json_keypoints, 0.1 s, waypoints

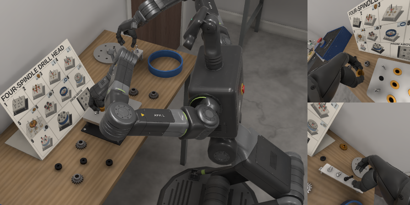R 464 -257 169, 0 0 -100, 97 -23 0, 35, tips 15 21 124, 23 72 125, 6 72 125, -10 40 66, -21 39 59. L 449 159 175, -1 0 -100, -78 -62 1, 18, tips 14 -29 124, 24 -60 126, 5 -64 126, -10 -42 56, -22 -42 51. Camera -45 1357 1391, 17 -71 -68, -97 -23 0
{"right": {"points": [463.3, -257.0, 288.6, 436.6, -250.5, 168.5, 490.5, -263.1, 168.7], "thumb": [14.6, 21.4, 124.5], "index": [23.3, 71.8, 125.0], "middle": [6.2, 71.6, 125.2], "ring": [-10.1, 40.3, 66.0], "little": [-21.0, 39.3, 59.3]}, "left": {"points": [449.8, 158.8, 294.5, 433.5, 147.3, 174.6, 463.7, 171.1, 174.4], "thumb": [14.3, -28.8, 124.2], "index": [23.9, -60.3, 125.6], "middle": [5.4, -64.1, 125.6], "ring": [-10.0, -42.4, 56.2], "little": [-21.7, -41.6, 51.0]}}

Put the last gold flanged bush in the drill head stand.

{"right": {"points": [462.7, -256.3, 287.7, 436.2, -249.8, 167.7, 489.7, -262.2, 167.8], "thumb": [14.9, 21.6, 124.5], "index": [23.3, 71.9, 125.0], "middle": [7.1, 70.6, 125.2], "ring": [-10.1, 40.3, 65.8], "little": [-20.8, 39.3, 59.3]}, "left": {"points": [452.0, 121.6, 278.3, 442.3, 114.0, 158.4, 460.5, 129.5, 158.3], "thumb": [17.1, -50.1, 117.6], "index": [21.9, -50.2, 122.0], "middle": [5.4, -52.1, 120.6], "ring": [-10.3, -41.8, 56.2], "little": [-21.2, -41.2, 51.4]}}
